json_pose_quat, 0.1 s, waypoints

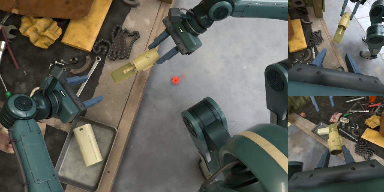R 405 194 452, -1 76 -65, 100 1 0, 39. L 387 408 474, 11 -67 -74, -98 -19 2, 60. Camera 183 346 1148, 18 -9 -98, -45 -89 0
{"right": {"position": [0.405, 0.194, 0.452], "rotation": [0.297, -0.638, -0.647, -0.294], "gripper": 0.039}, "left": {"position": [0.387, 0.408, 0.474], "rotation": [0.238, 0.720, -0.592, 0.273], "gripper": 0.060}}

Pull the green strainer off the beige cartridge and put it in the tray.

{"right": {"position": [0.406, 0.194, 0.452], "rotation": [0.292, -0.641, -0.646, -0.293], "gripper": 0.029}, "left": {"position": [0.403, 0.357, 0.486], "rotation": [0.250, 0.664, -0.654, 0.262]}}
